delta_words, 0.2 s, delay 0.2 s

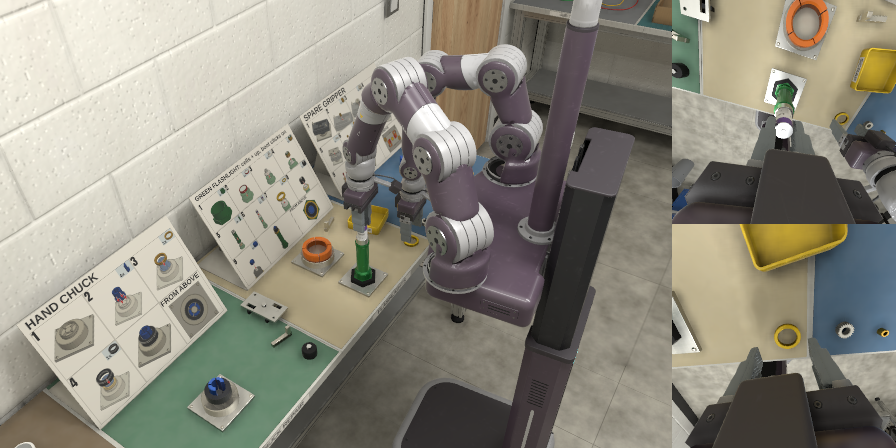R 161 1167 1348, 1 100 0, 48 -1 88, 67. L 18 1017 1207, 1 100 0, 48 0 88, 25. Base. Camera 1221, -3 64 76, 100 5 0

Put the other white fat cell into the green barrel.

R down 22 away 5 tipnear 1 L right 0 close 8 B500500500
